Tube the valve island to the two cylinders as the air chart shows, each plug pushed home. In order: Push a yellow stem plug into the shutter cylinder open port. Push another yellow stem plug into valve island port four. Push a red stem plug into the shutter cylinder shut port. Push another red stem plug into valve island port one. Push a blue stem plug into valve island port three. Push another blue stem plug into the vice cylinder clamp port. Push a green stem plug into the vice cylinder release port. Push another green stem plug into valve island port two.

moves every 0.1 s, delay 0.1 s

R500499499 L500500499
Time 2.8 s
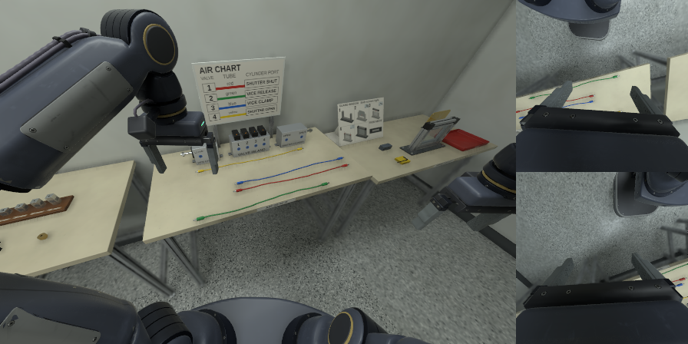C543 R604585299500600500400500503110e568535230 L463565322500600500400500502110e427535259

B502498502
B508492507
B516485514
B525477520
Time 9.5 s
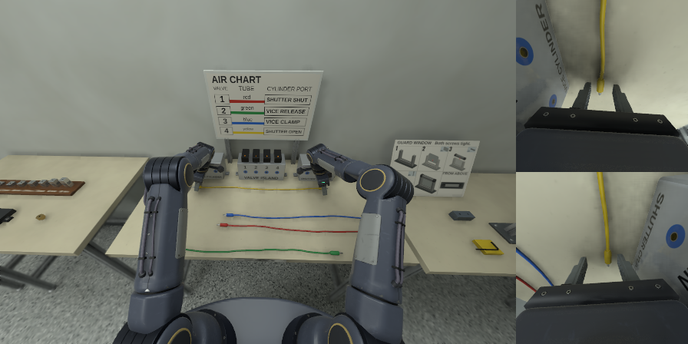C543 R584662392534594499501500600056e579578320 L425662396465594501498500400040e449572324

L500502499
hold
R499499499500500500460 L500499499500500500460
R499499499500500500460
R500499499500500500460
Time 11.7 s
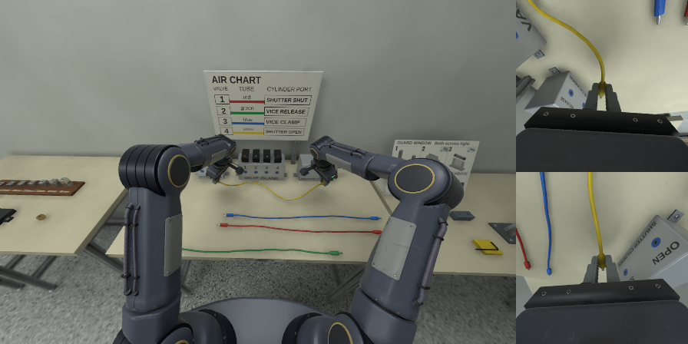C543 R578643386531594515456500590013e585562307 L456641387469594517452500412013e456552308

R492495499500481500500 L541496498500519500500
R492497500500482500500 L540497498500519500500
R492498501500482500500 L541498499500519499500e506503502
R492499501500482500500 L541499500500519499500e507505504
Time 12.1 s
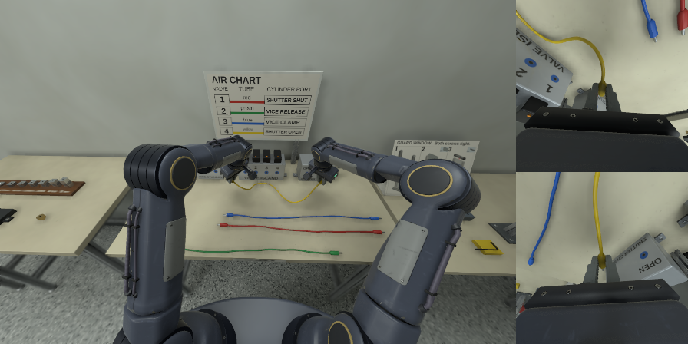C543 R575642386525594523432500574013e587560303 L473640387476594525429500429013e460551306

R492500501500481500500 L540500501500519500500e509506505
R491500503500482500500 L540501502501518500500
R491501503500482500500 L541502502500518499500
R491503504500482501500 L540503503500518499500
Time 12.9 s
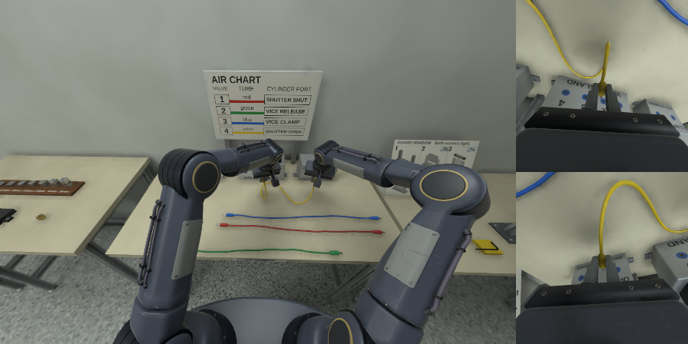C543 R568644390509594533403500526013e592562302 L510642390493594534402500479013e470558312

R493511511500485500500 L534513512500515500500
R494511512501490500500 L524515513500510500500
R496511511501495500500 L514514512501505499500
R498506506 L505508507
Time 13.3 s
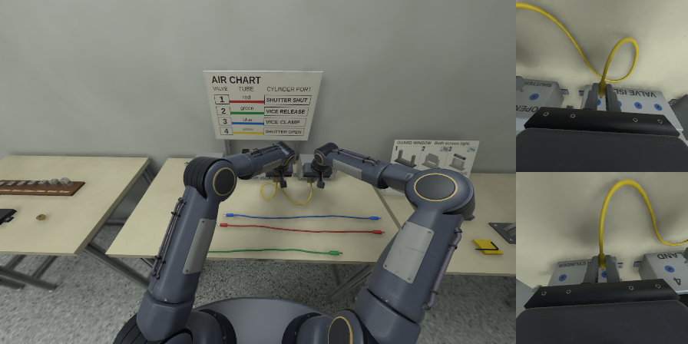C543 R565648394502594534400500505013e595569306 L524647394500594534400500500013e476568318

L501502502
L499499499500500500500
hold
L499499499
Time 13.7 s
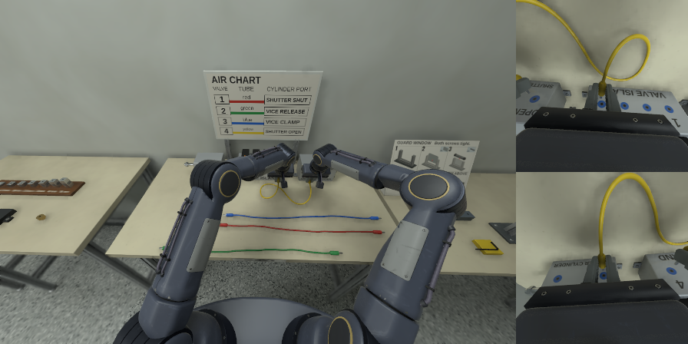C543 R565651396501594535400500502013e594571308 L527651397502594535400501503013e478571319

R499499501 L499499501
R499500507 L498499508
R499501514499500500500 L497500515500499500500
R499501515 L497500515
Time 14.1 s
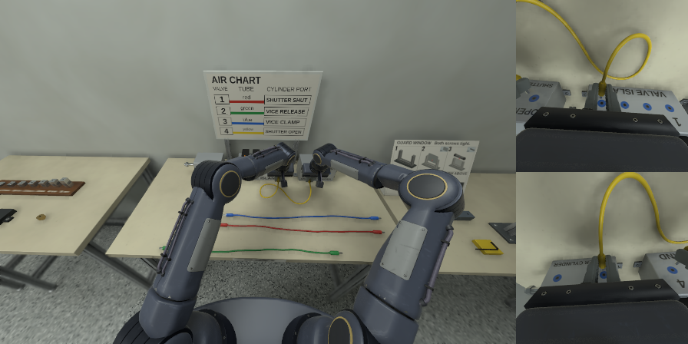C543 R565651398501594534400500502013e594572309 L526651399501594534400500503013e478572320

R499499512 L499499512500500500500
R500498510 L500498510
R500498512 L500499511
R500500513 L500500514
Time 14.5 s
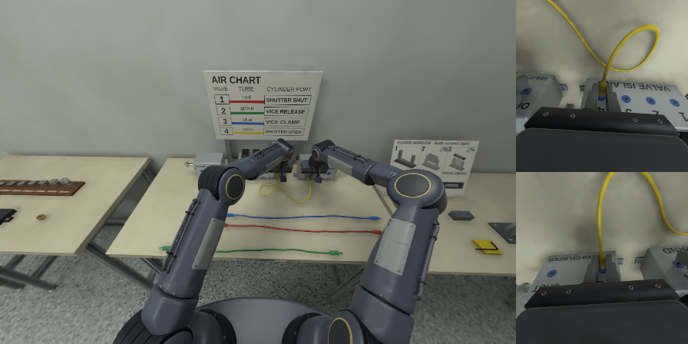C543 R565651404501594533400500502013e592575313 L526651405501594533400500502013e480578323

R500500513 L500500513
R500500512 L500500512
R500500507 L500500507
R500500502 L500500503
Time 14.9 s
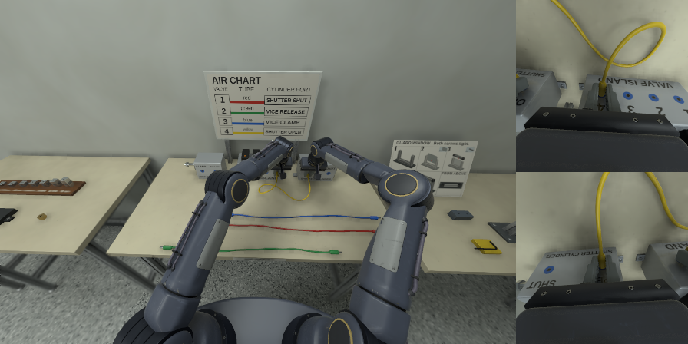C543 R565651407501595532400500502013e590578317 L526651409500595532400500502013e482584326

R499500498 L500500499
R499500497 L500500498
R499500498 L499499498501500500500
hold
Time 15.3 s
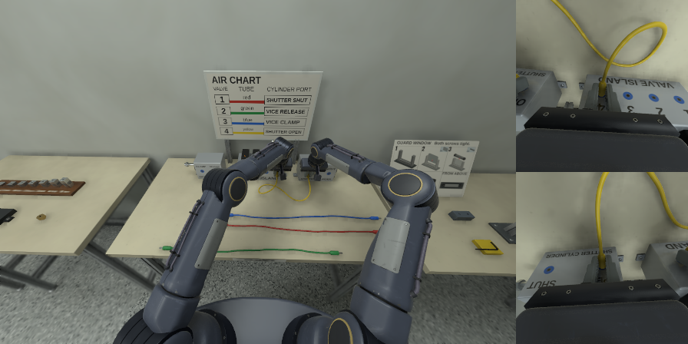C543 R565651406501594533400500503013e590577315 L526651407501594534400500502013e481581324

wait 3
L499499498
hold
hold
R499500498500500500519 L499499497500500500519
hold
hold
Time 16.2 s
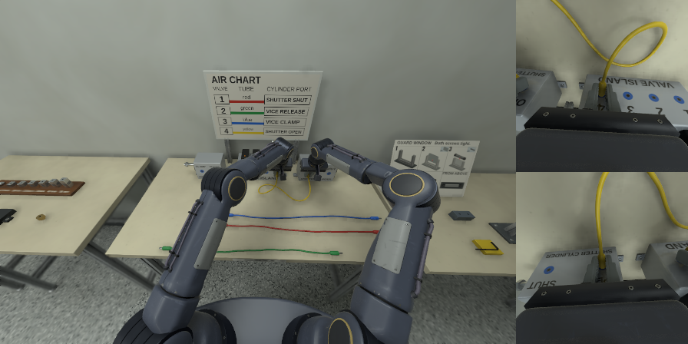C543 R565651406501594534400500503013e591576314 L526651407501594534400500502013e480580323

hold
hold
hold
R500493493 L497494493
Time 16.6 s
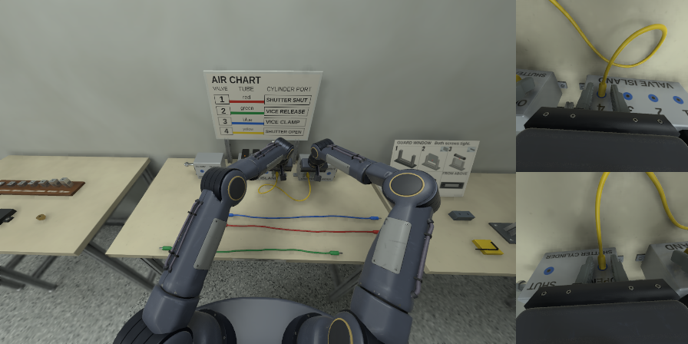C543 R565651406501594534400500503032e591576314 L526650406501594534400500503032e480580323

R502482482 L495483482
R507474469500504499500e512477476 L490475470500496500500
R514476461500510500500e512473469 L483476463500490500500
R521482460500515500500e509472467 L477481463500486500500
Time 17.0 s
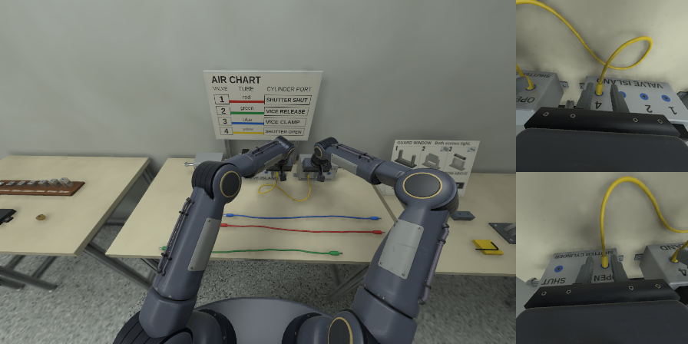C543 R567645398502594534400500505032e594570308 L524645400500594534400500500032e477570319

R524487464500518500500 L474487467500483500500
R524491468500519500500 L474492471499482500500
R525494469499519500500 L474494473499481500500e490482484
R524495471499518500500 L474496474500481500500
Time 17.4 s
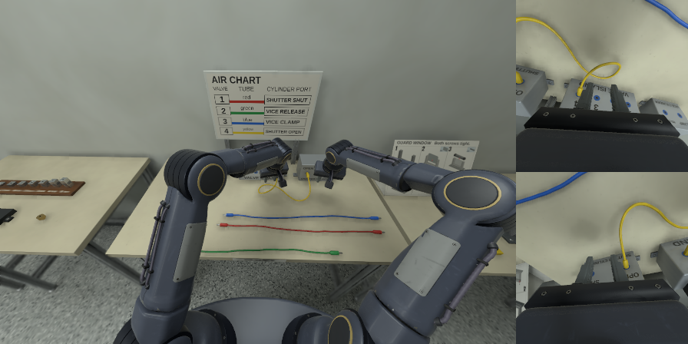C543 R577639383510594533405500530032e596558294 L514639385492594534403500476032e472556309

R525497473500518500500 L474497476500482500500
R525498473500519500500 L474498477499482500500
R524498475500519500500 L474499478499482500500
R525499475500519499500 L474500478500482501500
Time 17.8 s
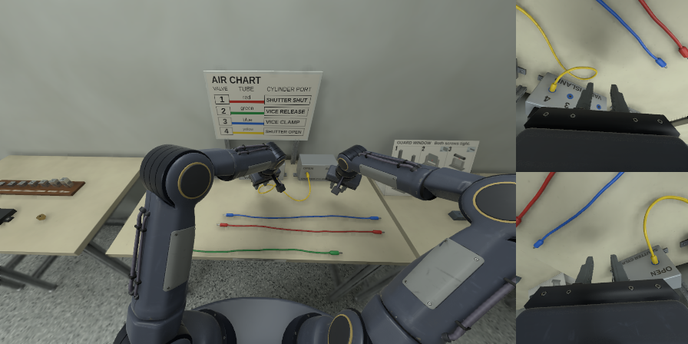C543 R588638371519594529417500555032e596552285 L503637375483594530413500450032e468549302

R524500475499519499500 L474500478500482501500
R523501476499518500500 L475501479500482500500
R524502477500518500500 L474502480500481500500
R525503477500519500500 L475503480499482500500
